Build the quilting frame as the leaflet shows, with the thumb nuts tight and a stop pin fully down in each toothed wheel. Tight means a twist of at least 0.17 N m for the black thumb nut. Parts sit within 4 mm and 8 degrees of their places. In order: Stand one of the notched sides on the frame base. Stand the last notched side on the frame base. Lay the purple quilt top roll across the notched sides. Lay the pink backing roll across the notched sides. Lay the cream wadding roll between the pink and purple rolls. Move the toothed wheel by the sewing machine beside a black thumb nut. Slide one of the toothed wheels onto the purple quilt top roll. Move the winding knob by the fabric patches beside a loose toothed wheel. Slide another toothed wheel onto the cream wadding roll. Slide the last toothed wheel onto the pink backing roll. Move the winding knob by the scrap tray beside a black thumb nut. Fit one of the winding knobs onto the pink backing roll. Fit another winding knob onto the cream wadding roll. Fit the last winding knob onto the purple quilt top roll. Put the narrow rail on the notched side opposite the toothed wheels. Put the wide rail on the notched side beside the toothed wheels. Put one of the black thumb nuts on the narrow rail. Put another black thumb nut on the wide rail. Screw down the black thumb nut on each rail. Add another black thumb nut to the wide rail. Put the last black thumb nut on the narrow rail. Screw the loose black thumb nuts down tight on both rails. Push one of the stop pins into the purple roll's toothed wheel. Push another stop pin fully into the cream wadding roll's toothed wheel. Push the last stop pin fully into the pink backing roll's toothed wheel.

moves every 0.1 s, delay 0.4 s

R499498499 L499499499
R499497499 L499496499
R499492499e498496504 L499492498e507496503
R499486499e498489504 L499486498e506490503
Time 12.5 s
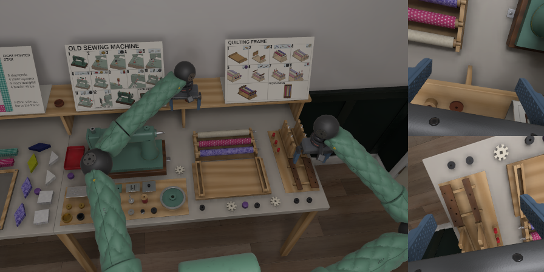C552 R618779439500600500400500494110e700779361 L488782509501600501400501495110e407766421

R499480498e499483503 L499480498e507484503
R499476498e498481505 L499476498e508482503
R499473498e497481506 L499473499e509481503
R498475499e497481506 L499475499e508480503
R499477499e498481505 L499478499e508481503
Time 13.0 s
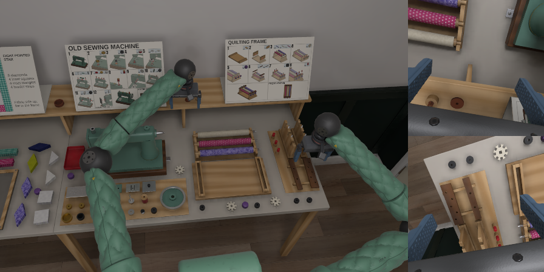C552 R618775440500600500400500494110e699776361 L488778509501600501400501495110e407763421

R499480499e498483504 L499481499e507484503
R499481499e498484504 L499481499e507485504
R499477499e498480504 L499477499e508482504
R499476499e498479504 L499476498e507480503
R499476498e498480504 L499477498e507481503
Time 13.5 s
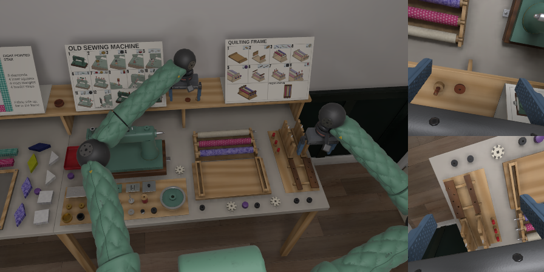C552 R618763439500600500400500494110e699765362 L488766509501600501400501495110e407752421

R499478498e498481504 L499478498e508481503
R499481499e498484504 L500481499e508484503
R499480499e498484505 L499480499e508484504
R498478499e498481505 L499479499e508483504
R498476499e498479504 L499476498e507480503
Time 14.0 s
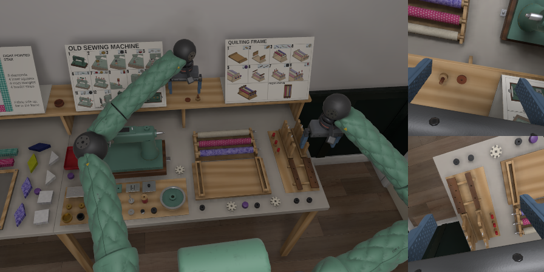C552 R618753439500600500400500494110e699754362 L488755509501600501400501495110e407741421

R499475498e498479504 L499476498e508480503
R499478498e498481504 L499478498e508482503
R499483499e499484504 L499483499e507485504
R499488499e499487503 L499489499e507490504
L499495499
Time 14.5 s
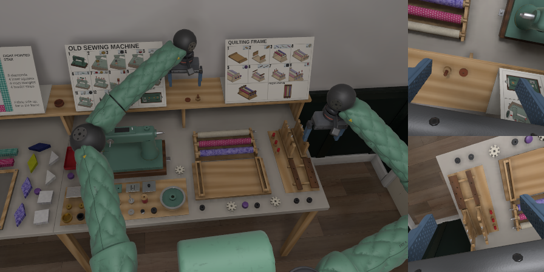C552 R618742440500600500400500494110e699743362 L488745509501600501400501495110e407730421

hold
hold
hold
hold
B500499500
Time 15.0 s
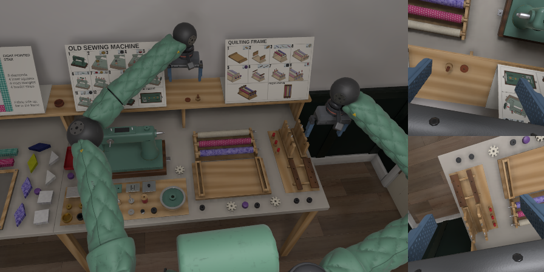C552 R618735439500600500400500494110e700734361 L488738509501600501400501495110e407722421

B499495501
B496487502
B493477503
B492469504
B490462505
B488456506
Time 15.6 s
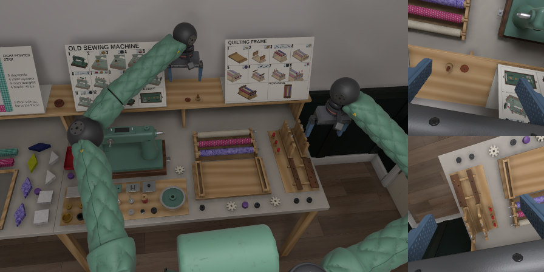C552 R618735439500600500400500494110e701735361 L488738509501600501400501495110e407722421

B487453506
B487450506
B487451506
B487451507
B488455506
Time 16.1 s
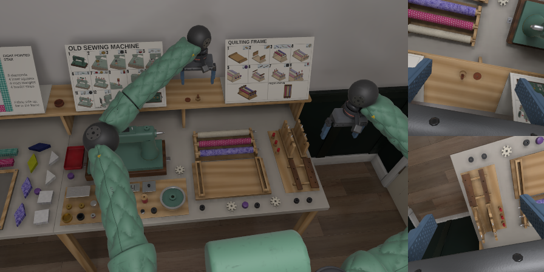C552 R634735437500600500400500492110e717735360 L503738504501600501400501493110e423722415

B490462505
B492469504
B494476503
B496486501
hold
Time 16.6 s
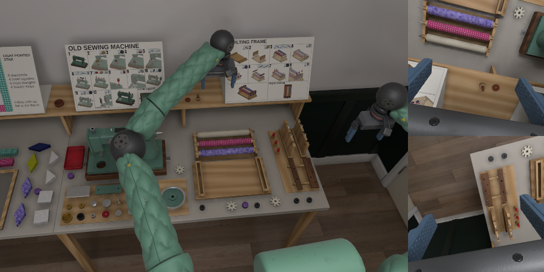C552 R657735435500600500401500490110e741735360 L524738499500600501400501491110e446722408

hold
hold
hold
hold
hold
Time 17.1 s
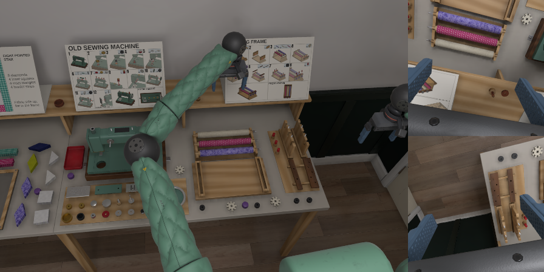C552 R666735434500600500401500489110e751734360 L533738497500600501401501490110e455722405

hold
hold
R495505505 L493508495501497500500e499499500
R492513512 L489519492501495501500e489496494
R487521520 L483530490502492501500e481495490
